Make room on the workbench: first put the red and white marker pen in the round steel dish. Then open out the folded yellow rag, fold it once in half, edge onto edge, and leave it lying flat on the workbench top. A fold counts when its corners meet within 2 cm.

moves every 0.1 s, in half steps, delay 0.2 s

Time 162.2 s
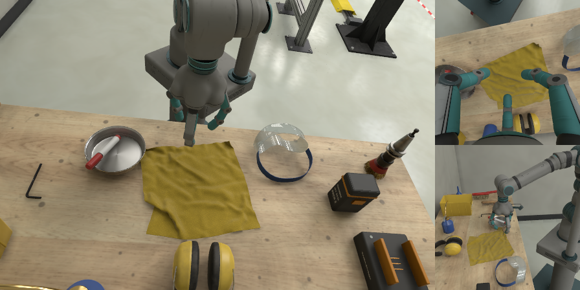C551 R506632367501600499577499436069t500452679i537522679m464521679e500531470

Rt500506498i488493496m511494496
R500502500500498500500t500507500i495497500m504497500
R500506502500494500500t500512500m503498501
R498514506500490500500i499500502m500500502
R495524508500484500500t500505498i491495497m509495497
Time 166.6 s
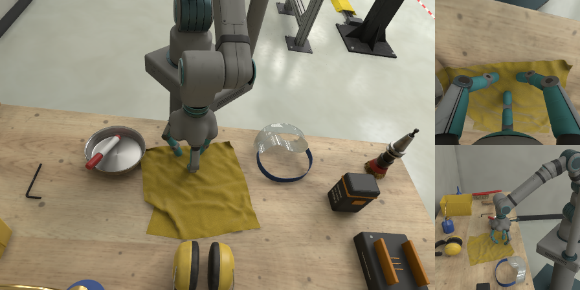C551 R506659365500600500594500466043t500469679i527516679m472516679e503535459

R518502545500508500500
R518502543500506500500t500499500
R513502533500506500500
R510502523
R505502512t500499500
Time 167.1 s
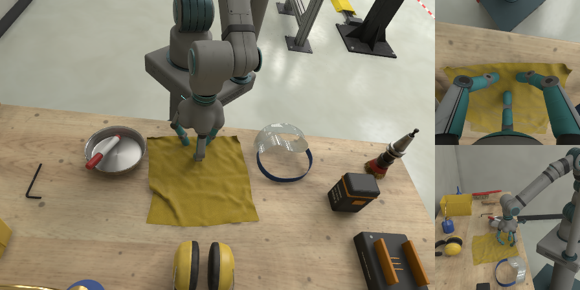C551 R510659376500600499592500461043t500469679i527516679m472516679e502533468

hold
Ri502501501
hold
R500496500t500492500i509505501m494504500
R500482500t500483500i517509501m486509500
R500464494t500486500i515508500m487508500
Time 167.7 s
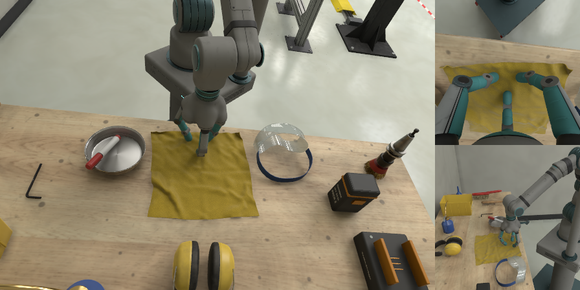C551 R511659378500600499592500460044t500468679i527516679m472516679e501533470

R496444480t500493500i507504499m492504500
R493438466500494500500i500500499m498501500
R493456462500482500500t500501500i498499500
R495482462498470498500
R492494452498464498500
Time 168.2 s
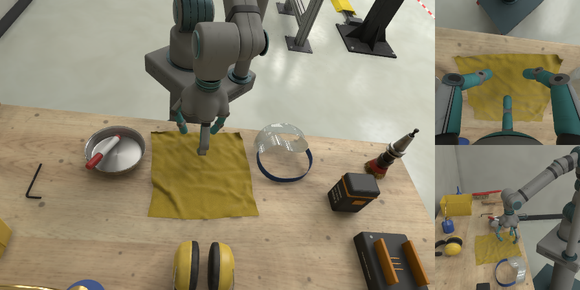C551 R510646372500600499594500466073t500453679i540523679m460523679e501532470

R489498441498464498500
R491500437496464498500
R491500435496464498500
R489500435496464498500
R489502435496464498500
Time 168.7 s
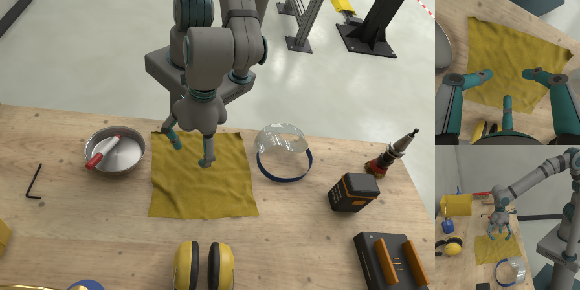C551 R508645358502600497600498496073t500454679i540523679m460523679e503534457

R489500435496464498500
R491500437496464498500
R489500439494466498500
R492502447496470498500
R493500458496478498500
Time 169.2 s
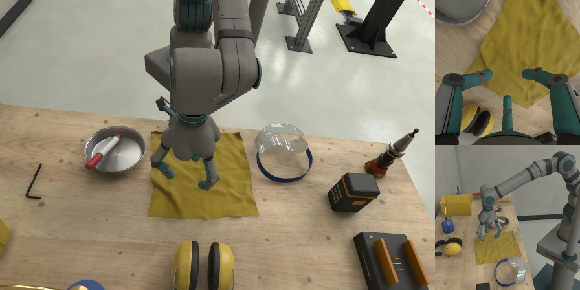C551 R505646340505600496595496531073t500454679i540523679m460523679e504539442

R496500472498486498500
R497498488498492500500
R500500498
hold
hold
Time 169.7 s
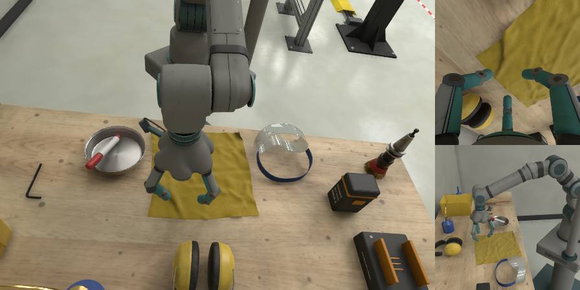C551 R504646332507600496589496546073t500454679i540523679m460523679e503542437

R501500512500506500500t500507500i493496500m506496500
R502502526500514500500t500512500i489494500m511494500
R504502544502522500500t500512500i489494500
R505504560502528502500t500503499i496498499m504498499
R508504570502532502500t500510496i487492494m513492494
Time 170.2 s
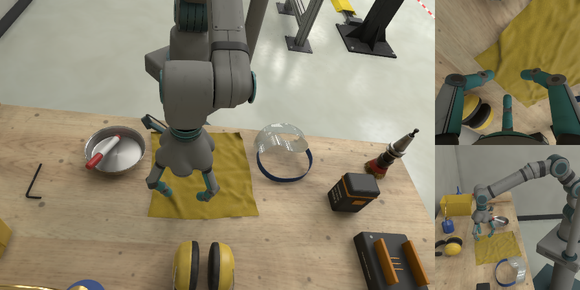C551 R504646338506600495593496537053t500464679i531518679m468518679e503540442

R508506576504534502500t500503499i496497498m504497498
R508504576504536502500t500511497i487492495m513492495
R506504576504536502500t500515494i482490491m518490491
R506506576504536502500t500499500i500501501m499501501
R508506576506536502500t500492504i511507506m490506506
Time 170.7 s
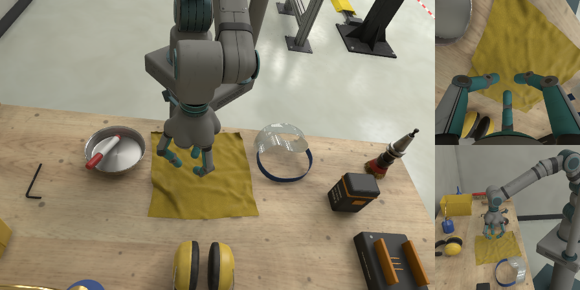C551 R506648356503600495600497508030t500473676i520511675m479512675e502534459

R508504576506536502500
R508504576504534502500i509505504
R506504572504532502500
R505504566504530500500
R504504550504524500500
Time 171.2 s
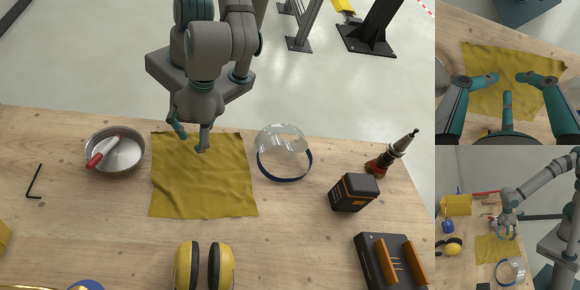C551 R508649376501600498597499474043t500469679i527516679m473516679e499532475

R505502532504516500500
R501500516
hold
R500500500
R500500498500500500500
